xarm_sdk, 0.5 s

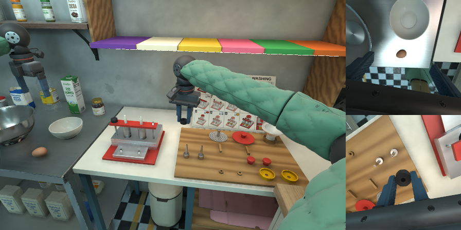R 812 -131 178, 0 -1 -100, 7 100 -1, 29. L 674 459 269, 0 0 -100, 0 -100 0, 110. Base. Camera 202 -290 551, 83 28 -49, 32 -95 1
right.set_servo_cartesian([812.3, -130.7, 178.5, -179.6, 0.1, 176.0])
right.set_gripper_position(220)
left.set_servo_cartesian([673.9, 458.6, 269.1, -180.0, 0.2, 0.0])
left.set_gripper_position(850)
base.move(0.0, 0.0, 0.0)

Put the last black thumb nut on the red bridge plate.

right.set_servo_cartesian([806.0, -19.7, 193.8, -180.0, -0.1, 209.5])
right.set_gripper_position(148)
left.set_servo_cartesian([674.0, 458.9, 269.9, -180.0, 0.1, 0.0])
